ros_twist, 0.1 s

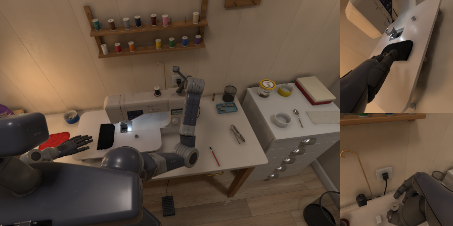R 554 -459 1068, 35 46 -82, 78 -62 -1, 16, tips 15 25 124, 15 69 125, 7 43 74, -10 40 66, -22 39 59. L 363 123 842, 15 -7 -99, -70 70 -15, 29, tips 56 -104 74, 27 -144 97, 4 -153 101, -18 -145 98, -40 -123 85. Base. Camera -173 -343 1749, 64 -5 -77, -12 -99 -4

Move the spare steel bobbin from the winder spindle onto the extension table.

right_twist: {linear: {x: -0.001, y: -0.005, z: -0.028}, angular: {x: 0.01, y: 0.09, z: 0.01}}
right_gripper: {position: 0.016}
right_thumb: {thumb_x: 0.000, thumb_y: 0.000, thumb_z: 0.000}
right_index: {index_x: 0.000, index_y: 0.000, index_z: 0.000}
right_middle: {middle_x: 0.000, middle_y: 0.000, middle_z: 0.000}
right_ring: {ring_x: 0.000, ring_y: 0.000, ring_z: 0.000}
right_little: {little_x: 0.000, little_y: 0.000, little_z: 0.000}
left_twist: {linear: {x: 0.000, y: 0.000, z: 0.000}, angular: {x: 0.00, y: 0.00, z: 0.00}}
left_gripper: {position: 0.029}
left_thumb: {thumb_x: 0.000, thumb_y: 0.000, thumb_z: 0.000}
left_index: {index_x: 0.000, index_y: 0.000, index_z: 0.000}
left_middle: {middle_x: 0.000, middle_y: 0.000, middle_z: 0.000}
left_ring: {ring_x: 0.000, ring_y: 0.000, ring_z: 0.000}
left_little: {little_x: 0.000, little_y: 0.000, little_z: 0.000}
cmd_vel: {linear: {x: 0.000, y: 0.000}, angular: {z: 0.00}}
